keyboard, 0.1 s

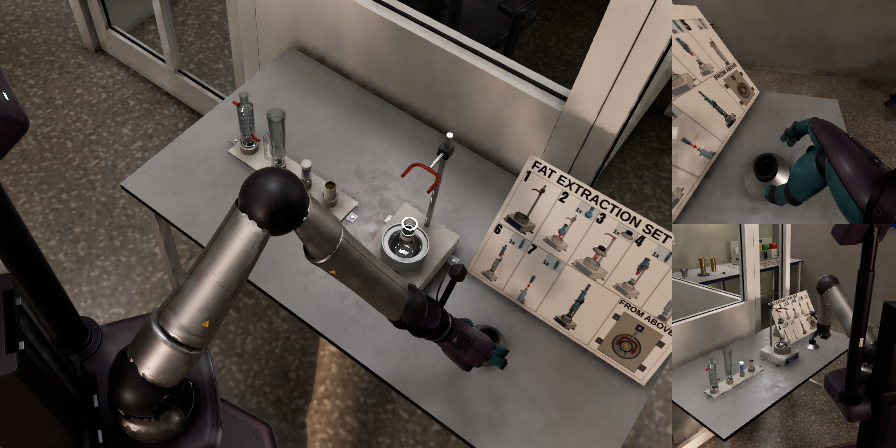R 330 1234 570, 40 82 41, 71 0 -70, 69, tips 15 5 124, 23 89 126, 7 89 125, -10 40 66, -21 39 60. Camera 1313, 3 83 56, 100 -3 0

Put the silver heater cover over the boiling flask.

> d1 f1 w1
